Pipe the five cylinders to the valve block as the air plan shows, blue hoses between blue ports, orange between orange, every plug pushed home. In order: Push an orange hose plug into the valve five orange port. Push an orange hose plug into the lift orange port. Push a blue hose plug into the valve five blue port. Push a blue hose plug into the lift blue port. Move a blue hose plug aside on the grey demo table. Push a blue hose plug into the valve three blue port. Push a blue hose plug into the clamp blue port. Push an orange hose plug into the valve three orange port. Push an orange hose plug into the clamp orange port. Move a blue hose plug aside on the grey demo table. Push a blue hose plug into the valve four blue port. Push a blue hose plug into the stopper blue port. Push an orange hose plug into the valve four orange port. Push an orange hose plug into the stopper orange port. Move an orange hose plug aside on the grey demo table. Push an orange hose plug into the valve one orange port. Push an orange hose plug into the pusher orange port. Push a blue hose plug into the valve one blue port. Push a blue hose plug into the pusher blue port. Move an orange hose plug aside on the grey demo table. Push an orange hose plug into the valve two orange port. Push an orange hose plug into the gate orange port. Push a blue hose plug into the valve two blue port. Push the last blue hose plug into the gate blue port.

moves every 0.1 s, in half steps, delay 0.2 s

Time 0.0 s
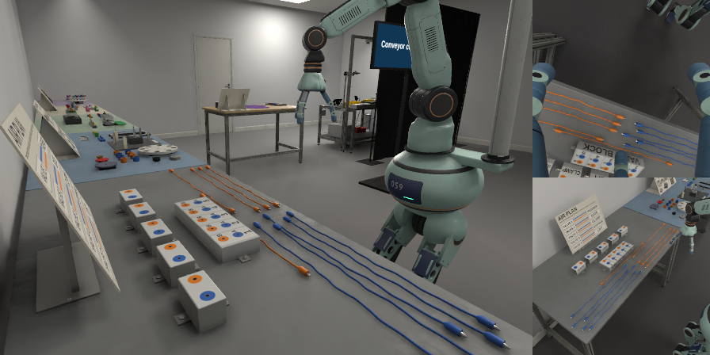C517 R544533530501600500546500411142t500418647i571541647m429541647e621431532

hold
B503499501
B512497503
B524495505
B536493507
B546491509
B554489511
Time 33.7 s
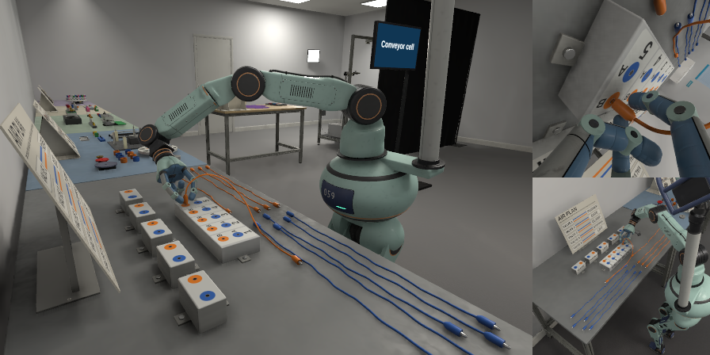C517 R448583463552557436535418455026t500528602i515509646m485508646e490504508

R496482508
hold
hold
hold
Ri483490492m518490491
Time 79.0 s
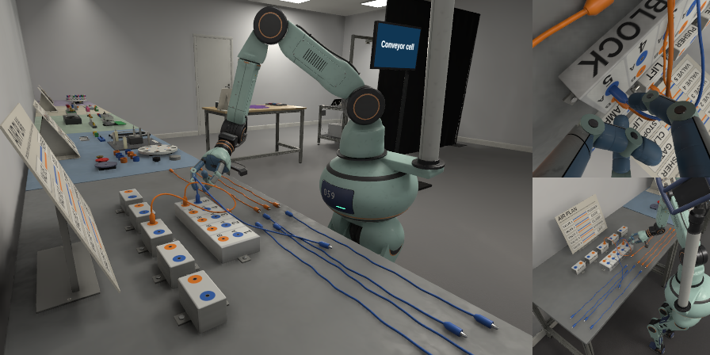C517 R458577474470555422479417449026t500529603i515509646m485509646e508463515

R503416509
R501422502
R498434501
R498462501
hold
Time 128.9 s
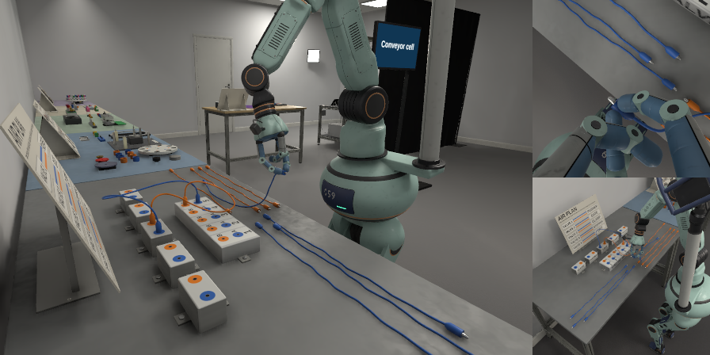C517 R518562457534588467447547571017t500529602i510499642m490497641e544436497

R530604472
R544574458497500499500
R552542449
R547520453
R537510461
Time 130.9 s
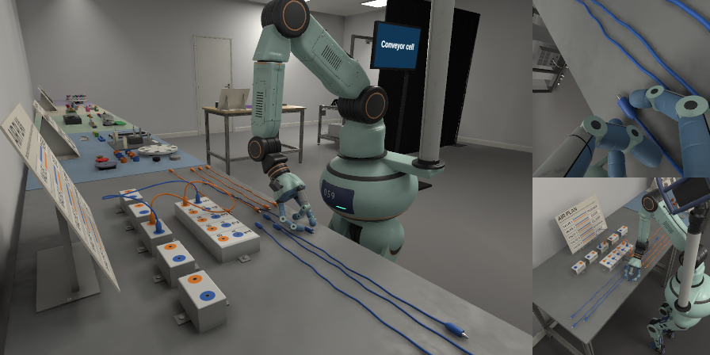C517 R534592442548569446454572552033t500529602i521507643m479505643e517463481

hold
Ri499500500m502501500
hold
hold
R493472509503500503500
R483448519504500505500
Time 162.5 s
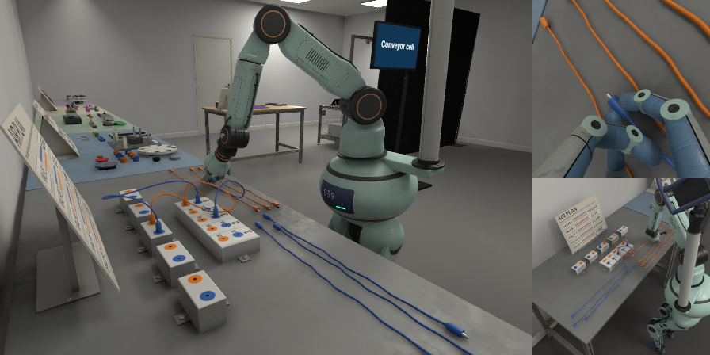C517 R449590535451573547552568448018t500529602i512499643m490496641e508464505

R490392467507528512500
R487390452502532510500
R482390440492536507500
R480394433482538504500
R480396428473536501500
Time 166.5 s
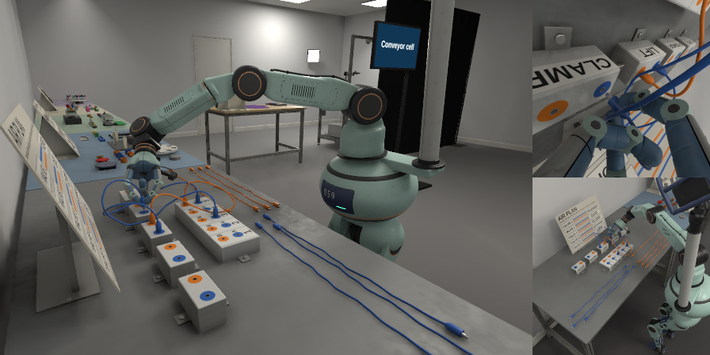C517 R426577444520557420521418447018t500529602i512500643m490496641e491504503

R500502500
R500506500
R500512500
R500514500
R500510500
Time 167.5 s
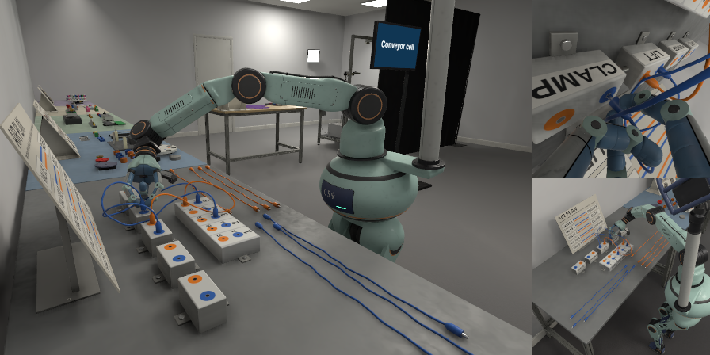C517 R425579444520557420521418447018t500529602i511500643m490497641e491506503

R500514500
R500508500
R501502497
hold
hold
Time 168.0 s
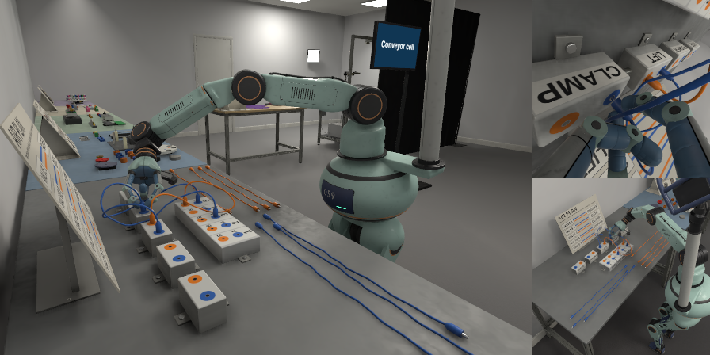C517 R425580444520557420521418447017t500529602i510503643m489499642e490507503

hold
Ri510506499m489506500
Rm490506499
Ri510506498m490506498
Ri506504501m492506502
R500498500i499501503m500504504
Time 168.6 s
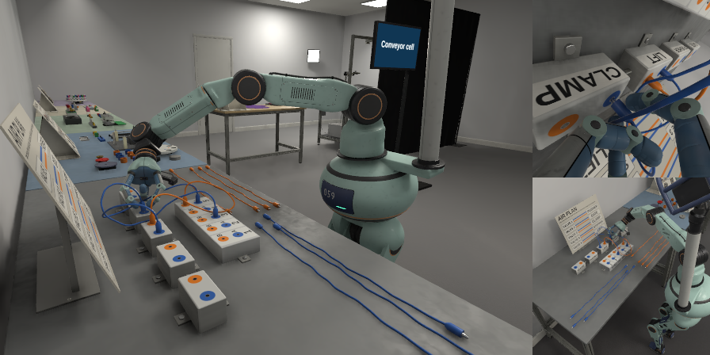C517 R425581444520557420521418447028t500529602i517506641m482503641e491507503

Ri495500504m506501504
Ri495499503m507500503
Ri497500502m505500502
hold
Ri499500501m501501501
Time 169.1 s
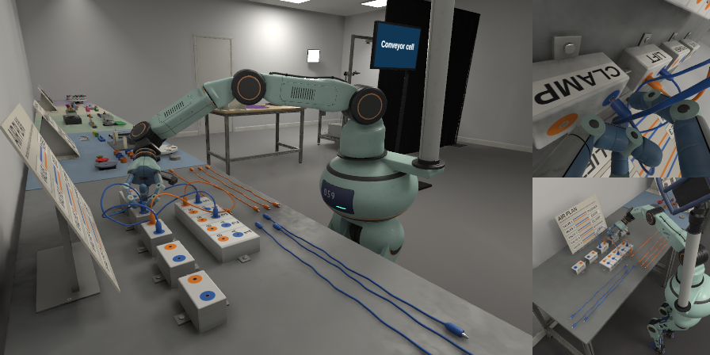C517 R425580444520557420521418447028t500529602i516508645m483508645e491507503

hold
hold
R498490507
R497480514502502499500
R498484511
hold
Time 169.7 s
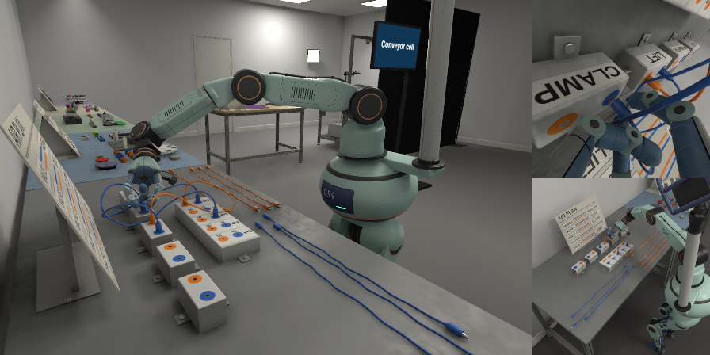C517 R425580444520557420521418447027t500529602i515508646m484509646e491506503

hold
hold
Ri492496500m509495500
Ri480489487m520489487
Ri480489487m520489487
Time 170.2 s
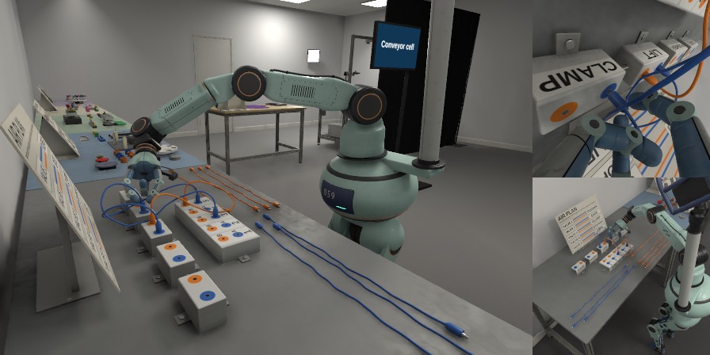C517 R425578446519557420520418446026t500529602i515508647m485509647e491504504

Ri481489486m506497498
Ri480492485m518492486
Ri480493485m521492485
Ri480493484
hold
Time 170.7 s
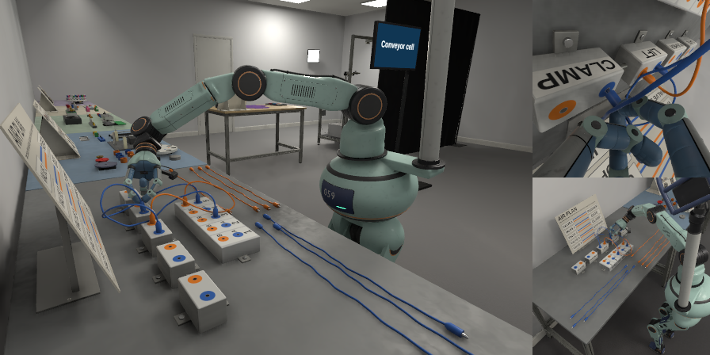C517 R425577446519557420520418446014t500529602i505501642m489501645e491504504

Ri480495484
Ri481494483
Ri482492483m520497487
Ri483492483
Ri483492483
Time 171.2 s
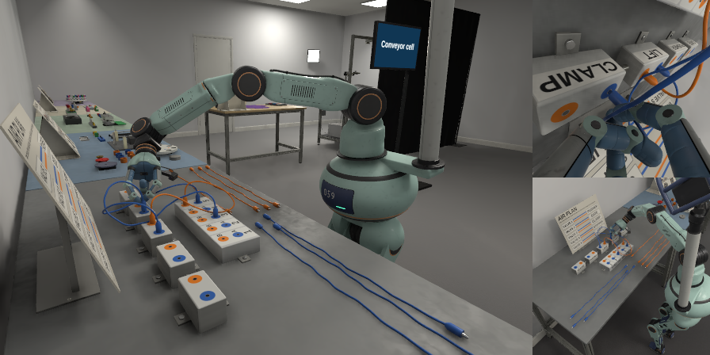C517 R425578445519557420520418446011t500529602i500498636m491495641e491504504

Ri483493483
Ri501505506m501511505
Ri514513511m494516507
Ri514512510
Rt500500499i513508506
Rm498502500
Rt500499500i502501501
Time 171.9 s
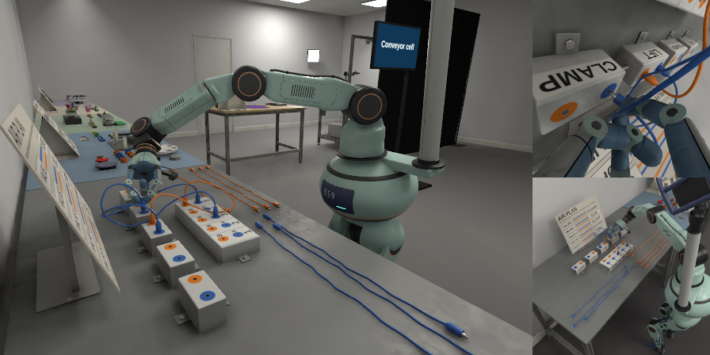C517 R425578446519557420520418446020t500529602i510506645m487506646e491504504

Rt500500501
hold
Rt500500501
hold
hold
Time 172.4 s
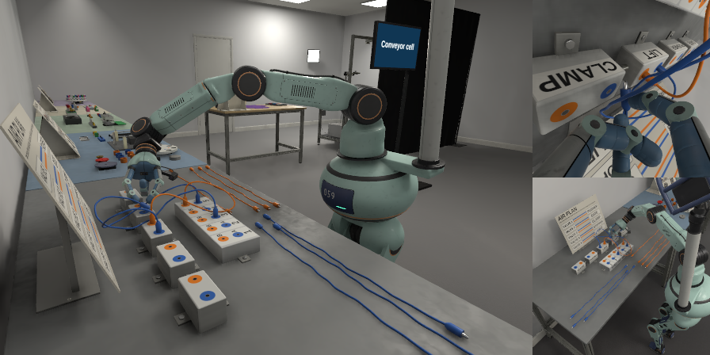C517 R425578446519557420520418446026t500528602i515509647m485508646e491504504

hold
hold
hold
R494484524
R489464545
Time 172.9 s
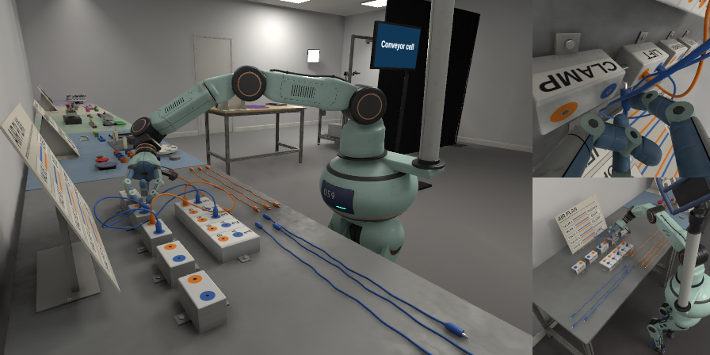C517 R425578446519557420520418446026t500528602i515509647m485508646e491504504

R486444550
R488434543
R494430525
R497434510
R499442503
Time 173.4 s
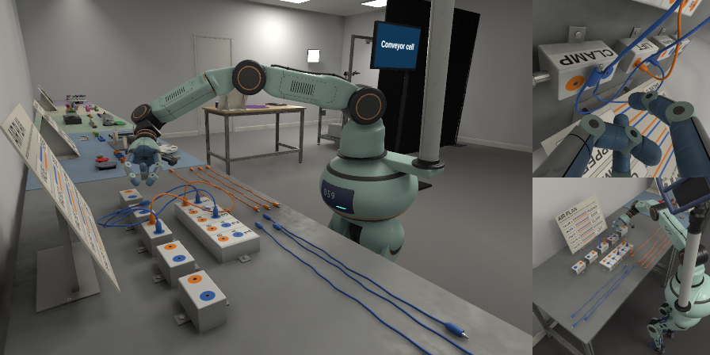C517 R423567455519557420520418446026t500528602i515509647m485508646e491499509

R500456500
R502476499
R499492498
hold
hold
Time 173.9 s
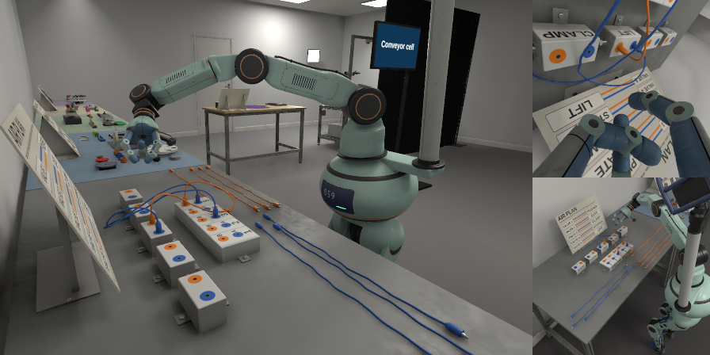C517 R422553457519558421520418446026t500528603i515509647m485508646e493492510

R503498480515478522500
R505496460531456544500
R507494449538448552500
R507496450538448552500
R506494453536448553500
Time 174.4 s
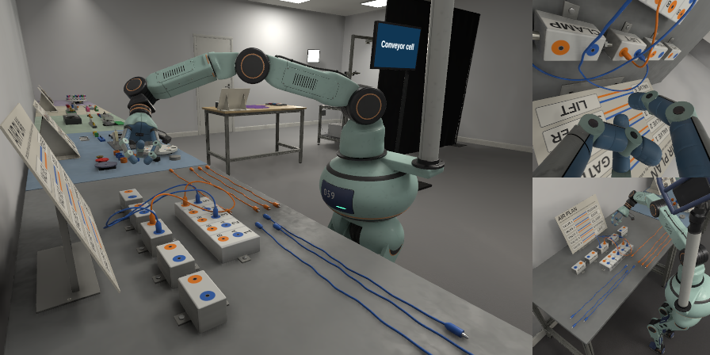C517 R423553453521569431541429442026t500528602i515509647m485508646e494491505

R508496452536448553500
R509498450539448554500
R509500450539448554500
R508502452539446554500
R507508455537448555500
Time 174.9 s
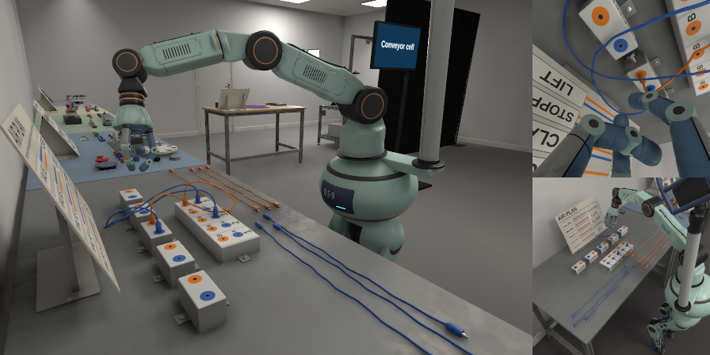C517 R424554441506595468589481459026t500528602i515509647m485508646e502481488

R500520460533454550500
R494530466528460543500
R485540478518476525500
R483542489
R487530500
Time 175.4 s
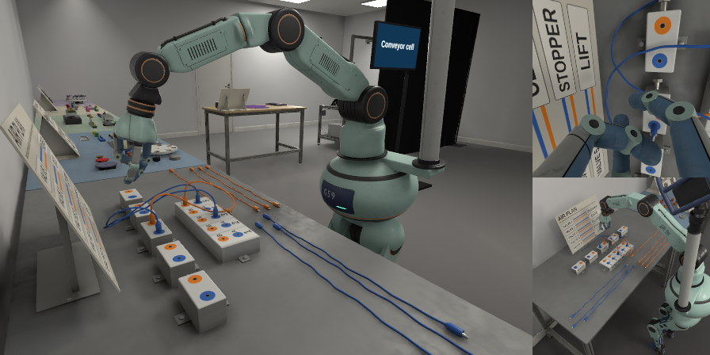C517 R423557430470595495595531506026t500528603i515509647m485508646e513471476

hold
hold
hold
R487534498503500484500
R478566497504500469500
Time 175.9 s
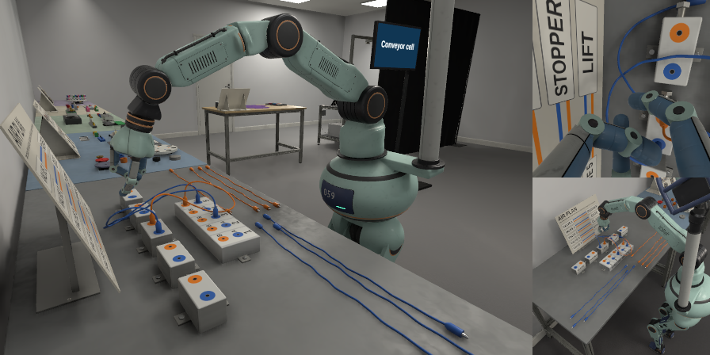C517 R420563429466594496593534510026t500528603i515509647m485508646e512475474

R483582500503500473500
R494570500502500487500
R500554500
R500538500
R500522500
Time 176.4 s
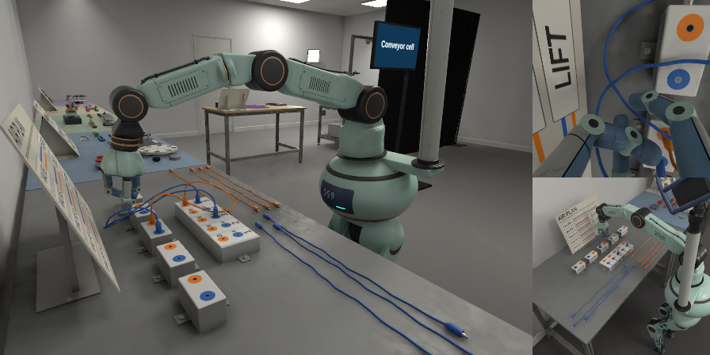C517 R418578429483598498598517510026t500528602i515509647m485508646e503498472

hold
R500500500
hold
Ri492495500m509495499
Ri480488487m520489487
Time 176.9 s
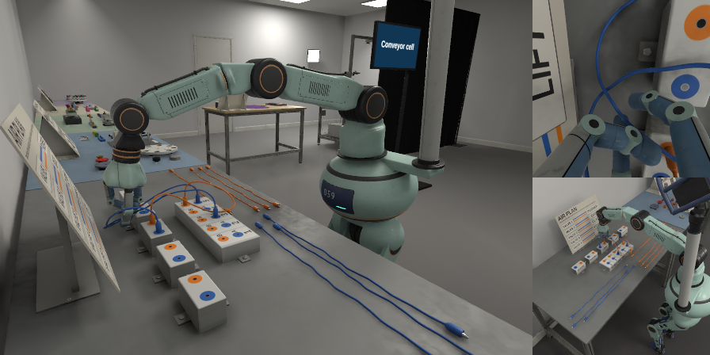C517 R418583429483598498598517510026t500528602i515509647m485508646e502501472

Ri480488487m520489487
Ri481489485m519489485
Ri480492484m519492484
Rm519494484
Ri479496484m520495484
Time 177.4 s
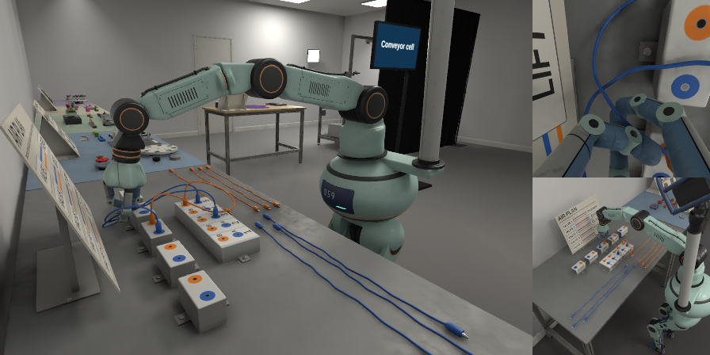C517 R418583429483598498598517510010t500528603i506498641m496498640e502501472

Ri479497484m520496484
Rt500500499m520497484
Ri479497484
Rm521497483
Ri478498484
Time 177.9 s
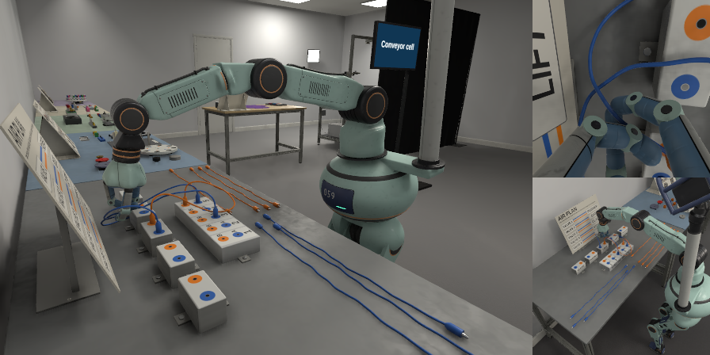C517 R418583429483598498598517510014t500528602i506493639m496493637e502501472

hold
Rt500500501
R500496500
R501474502500502500500
R503448503499504504500
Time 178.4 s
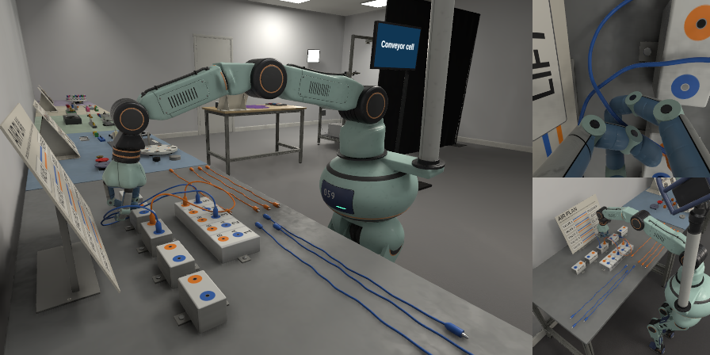C517 R418583429483598498598517510015t500528602i506493638m496493637e502501472

R503422509502512510500
R502406516504520516500t500500499
R495398532503524520500
R488396549504526522500
R484398561504528522500
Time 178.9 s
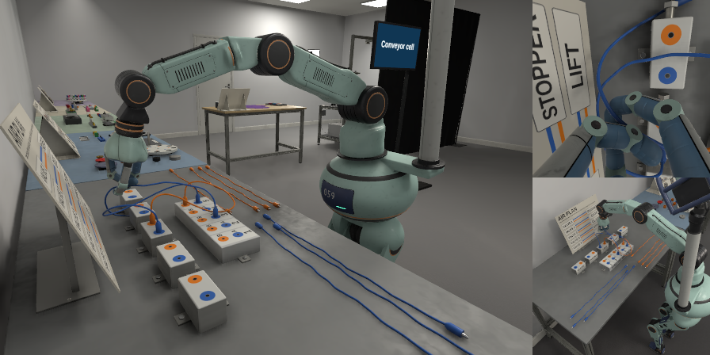C517 R418565432474596502596526500015t500528602i506493638m496493637e506486473

R482404568504526522500
R481410575504526522500t500500501
R483430564502522518500i479497484
R488466532m520497484
Rm520497483
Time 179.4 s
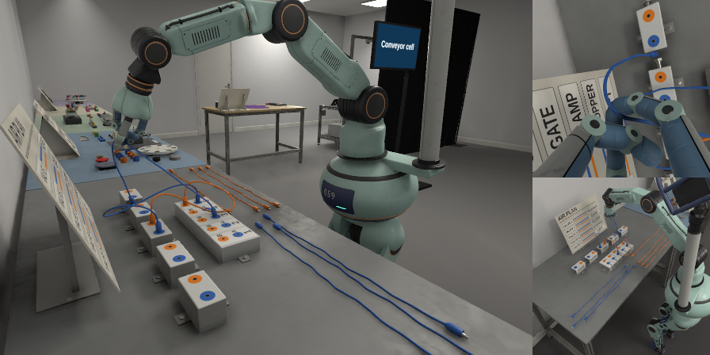C517 R414539450456589513586546478013t500528602i506494639m496494637e515465480

hold
Rt500500499i479498484
hold
Ri479498484
hold
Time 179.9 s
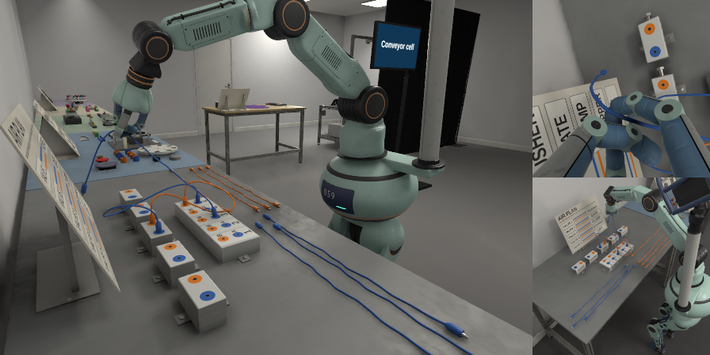C517 R413537452455588515585548476014t500528602i506493638m496493636e516463482

Ri479498484
R497486516499504504500t500500501
R494460547502514512500
R492444565504520516500i479498484
R493452556503518514500m520498483
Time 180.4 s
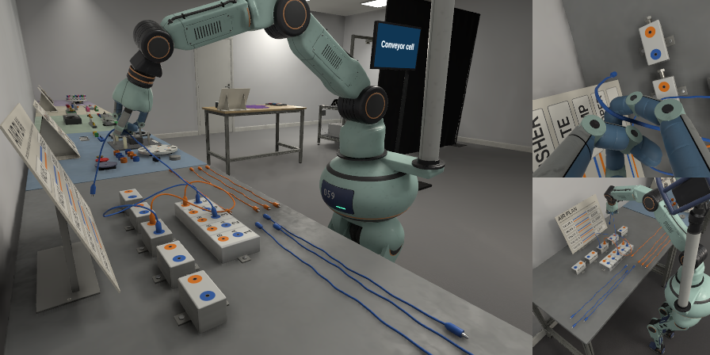C517 R412535455453587516583550474014t500528602i506493637m496493636e517462482

R494470536502512510500
R495488517t500500499i479498484
Ri479498484
hold
Ri479498484
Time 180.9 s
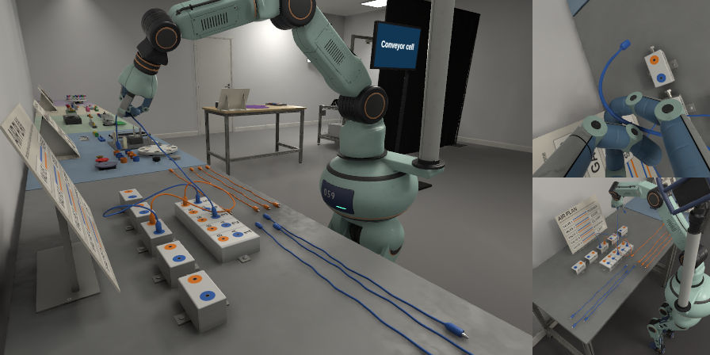C517 R411526466447582524574558466015t500528602i505493637m496493635e521456486

hold
Rt500500501
hold
hold
hold
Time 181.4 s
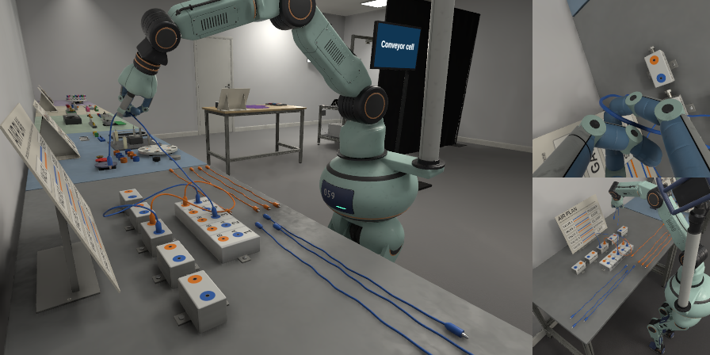C517 R411526465448582524574558466015t500528602i505493636m496493635e521456486

hold
Rt500500499
hold
hold
hold
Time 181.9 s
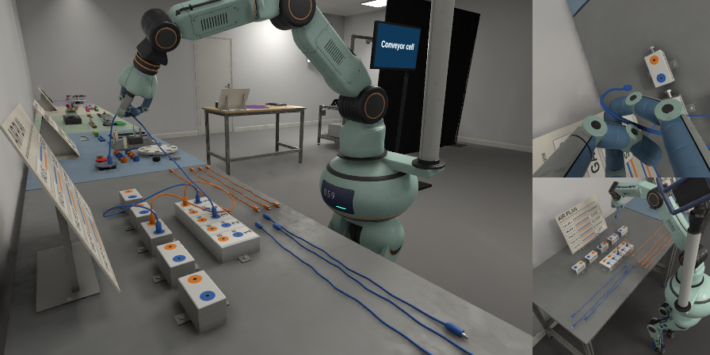C517 R411526465448582524575558466015t500528602i505493636m496493635e521456486

hold
Rt500500501
hold
hold
hold
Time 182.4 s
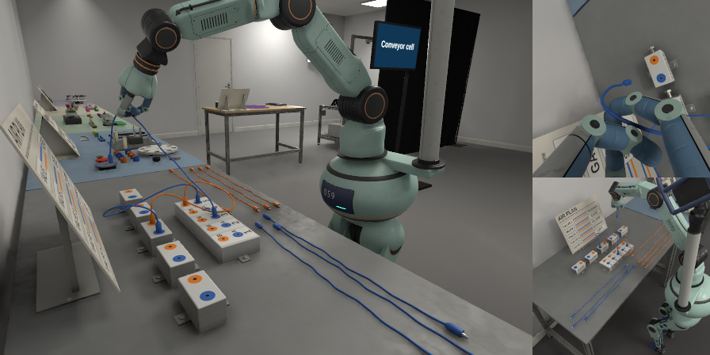C517 R411526465448582524575558466015t500528602i505493636m496493635e521456486

hold
Rt500500499
hold
hold
hold
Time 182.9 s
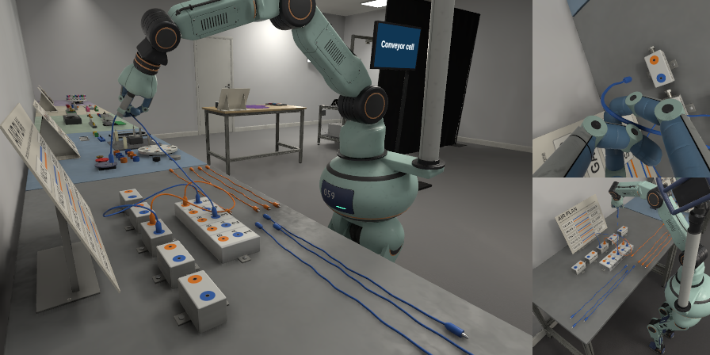C517 R411526465448582524575558466015t500528602i505493636m496493635e521456486

hold
Rt500500501
hold
hold
hold
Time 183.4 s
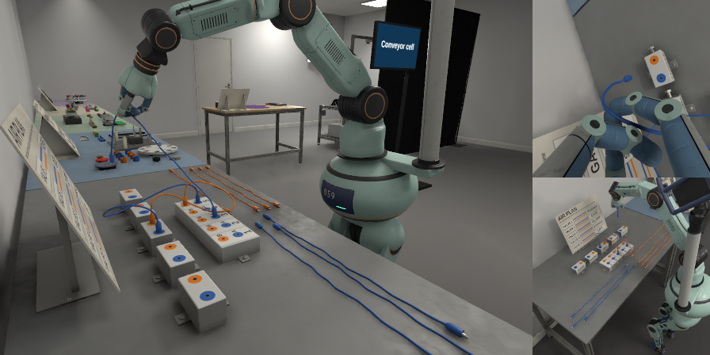C517 R411526465448582524575558466015t500528602i505493636m496493635e521456486

R502506529500508500500
R503512561500516500500t500500499
R504518588500522500500
R505524607500526500500
R503534614500528500500
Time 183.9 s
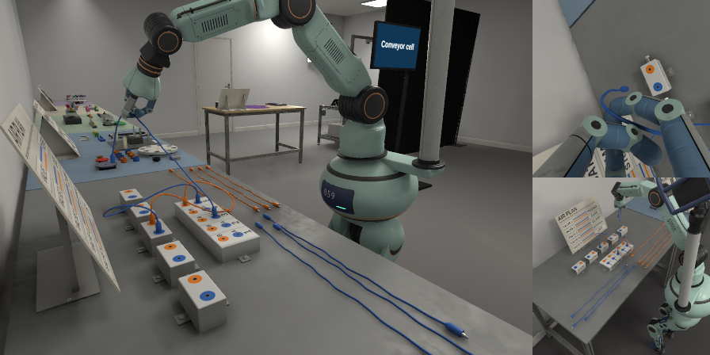C517 R411528474449582528571558461015t500528602i505493636m496493635e521455488

R499546613499530498500
R494562606499532498500t500500501i479498484
R488576596500532500500
R485586580502530499500
R484584566502526499500
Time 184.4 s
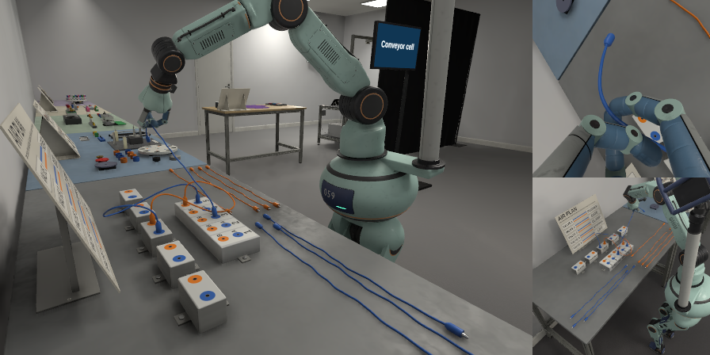C517 R412541504459582540558557442015t500528602i505492636m495493635e518455497

R486576554500520500500
R487564545500514500500t500500499
R490550536500508500500
R493538526
R495520515
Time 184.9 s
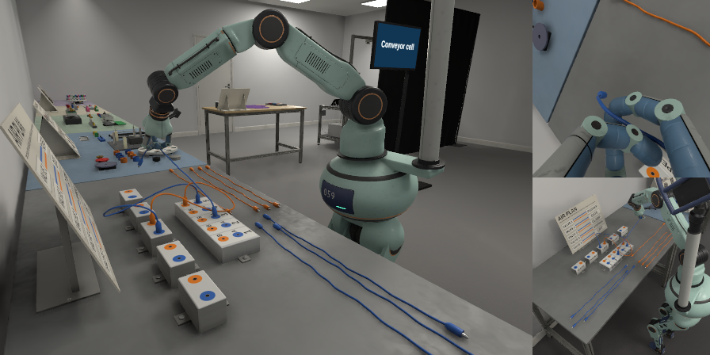C517 R409561520468582547546557432015t500528602i505492636m495493635e506468501

Rt500500501
R500500500
hold
hold
hold
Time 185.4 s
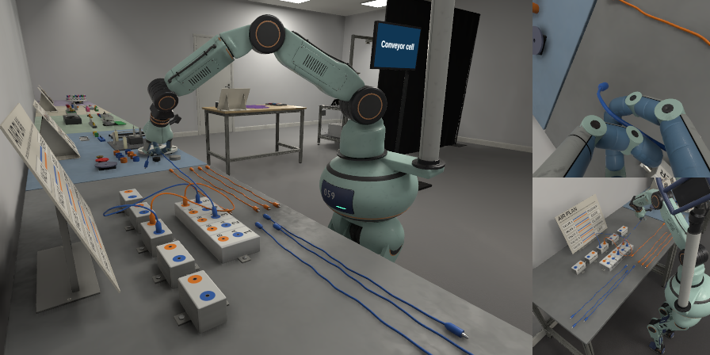C517 R408565523468582548546557432015t500529602i505492636m495493635e504471502

hold
hold
Rt500499500
hold
hold
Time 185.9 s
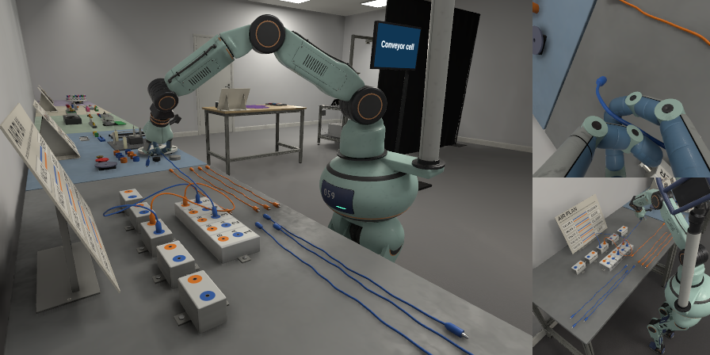C517 R408565523468582548546557432015t500529602i505492636m495493635e504471502

Rt500500501
hold
hold
hold
hold
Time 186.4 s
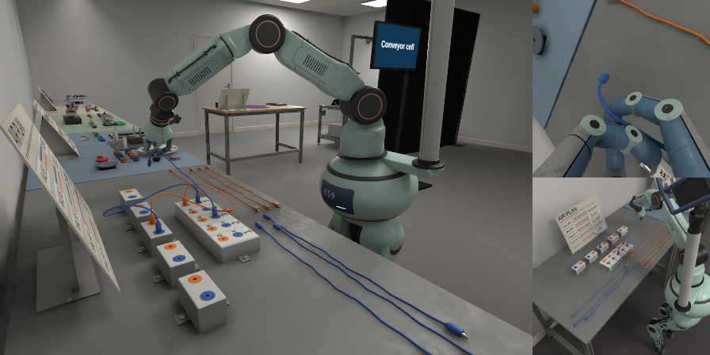C517 R408565523468582548546557432015t500528602i505492636m495493635e504471502

hold
hold
R500524500t500500499
R501550497
R504568492
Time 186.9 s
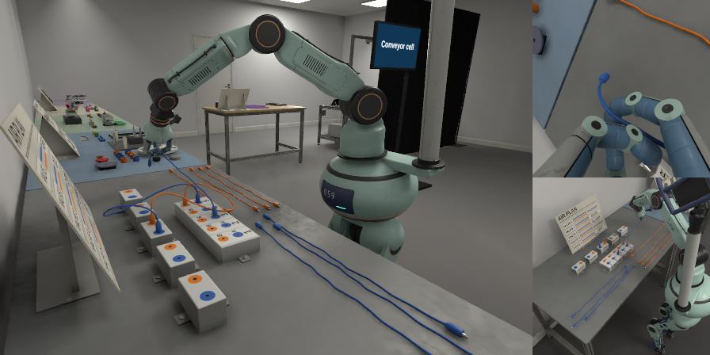C517 R408565523468582548546557432015t500528602i505492636m495493635e504471502

R509576488t500500501
R516574479
R520566473
R522554468
R521542469
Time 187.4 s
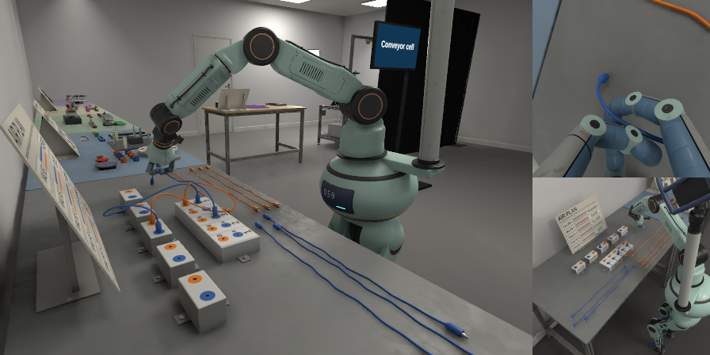C517 R411584519468582548546557432015t500528602i505492636m495493635e500479500

R519532476
R513522483
R507512489t500500499
R503504497
hold
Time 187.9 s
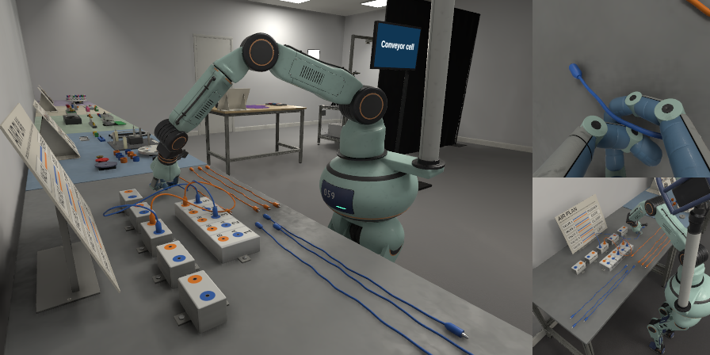C517 R415593512468582548546558432015t500528602i505492636m495493635e499483495

Rt500500501
hold
Ri497509505m504508505
Ri510516510m491515510
Rm490515510
